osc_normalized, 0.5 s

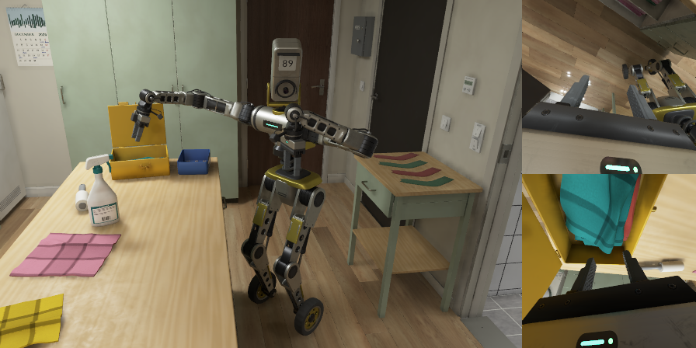R 506 -542 184, 34 -12 -93, 22 97 -5, 49. L 359 330 222, 0 1 -100, -40 -92 -1, 70. Base. Camera 1404 1195 746, -66 -65 -37, -70 71 1

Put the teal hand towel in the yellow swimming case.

[0.156, -0.070, -0.171, 0.197, -0.100, -0.482, 0.05, 0.000, 0.000, 0.000, 0.000, 0.000, 0.000, -0.26, 0.000, 0.000, 0.000]
